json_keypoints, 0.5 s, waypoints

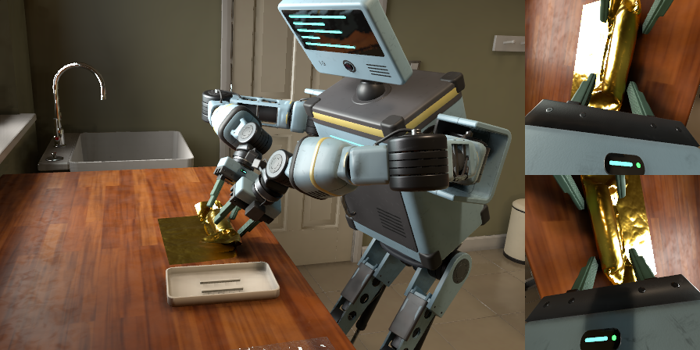R 471 -120 47, 59 27 -76, 81 -23 54, 57. L 501 -19 46, 36 -55 -76, -80 23 -55, 57. Camera 1014 936 495, -51 -81 -29, -85 52 4
{"right": {"points": [399.8, -152.3, 137.9, 439.6, -111.2, 25.7, 501.7, -129.0, 67.5]}, "left": {"points": [458.0, 47.0, 136.3, 470.5, -9.7, 24.6, 532.0, -27.5, 66.7]}}

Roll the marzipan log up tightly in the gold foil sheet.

{"right": {"points": [404.2, -154.4, 127.3, 443.8, -113.3, 15.0, 506.0, -131.2, 56.7]}, "left": {"points": [461.9, 45.1, 125.8, 474.3, -11.6, 14.0, 535.8, -29.4, 56.1]}}
